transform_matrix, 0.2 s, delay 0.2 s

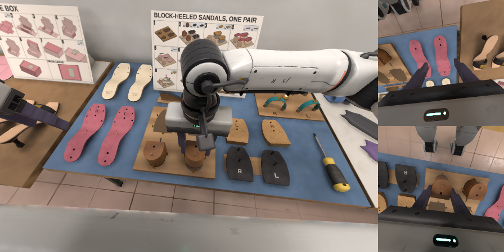R 330 -7 85, 0 0 -100, 5 100 0, 58. L 357 400 148, 27 -1 -96, 6 100 0, 85. Head 3 55. Camera 142 3 468, 57 3 -82, 5 -100 0
right matrix: -0.999 0.048 0.001 0.330 0.048 0.999 0.003 -0.007 0.000 0.003 -1.000 0.085; gripper: 0.058
left matrix: -0.962 0.065 0.267 0.357 0.063 0.998 -0.014 0.400 -0.267 0.004 -0.964 0.148; gripper: 0.085
head: 0.048 0.958

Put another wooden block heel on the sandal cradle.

right matrix: -0.999 0.036 0.001 0.330 0.036 0.999 0.003 -0.007 0.000 0.003 -1.000 0.078; gripper: 0.052
left matrix: -0.961 0.065 0.267 0.357 0.063 0.998 -0.014 0.400 -0.267 0.004 -0.964 0.148
